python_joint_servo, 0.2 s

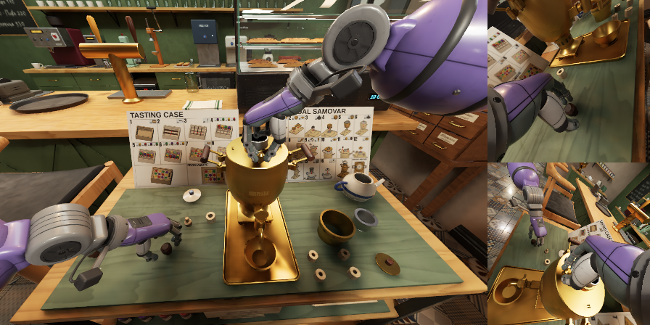R joints 142 53 -90 113 108 -62 -1, 475 -89 281, 0 0 -100, 46 89 0, 7, tips 15 34 124, 24 57 125, 6 56 125, -10 41 57. L joints 108 71 -99 127 65 -39 13, 430 166 38, 0 0 -100, -64 77 0, 42, tips 15 -19 124, 23 -75 126, 7 -76 125, -10 -40 66. Torso joints 345. Base. Head -8 37. Camera 195 -12 479, 79 -11 -60, -14 -99 0
right.servo_j([2.480, 0.918, -1.579, 1.966, 1.882, -1.091, -0.023])
right.gripper.move(0.007)
right.move_thumb(0.015, 0.034, 0.124)
right.move_index(0.024, 0.057, 0.125)
right.move_middle(0.006, 0.056, 0.125)
right.move_ring(-0.010, 0.041, 0.057)
left.servo_j([1.889, 1.233, -1.719, 2.210, 1.135, -0.685, 0.224])
left.gripper.move(0.042)
left.move_thumb(0.015, -0.019, 0.124)
left.move_index(0.023, -0.075, 0.126)
left.move_middle(0.007, -0.076, 0.125)
left.move_ring(-0.010, -0.040, 0.066)
torso.move(0.345)
base.move(0.000, 0.000, 0.000)
head.move(-0.139, 0.647)

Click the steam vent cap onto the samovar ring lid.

right.gripper.move(0.000)
right.move_thumb(0.016, 0.046, 0.120)
right.move_index(0.023, 0.049, 0.122)
right.move_middle(0.006, 0.049, 0.122)
left.move_index(0.023, -0.076, 0.126)
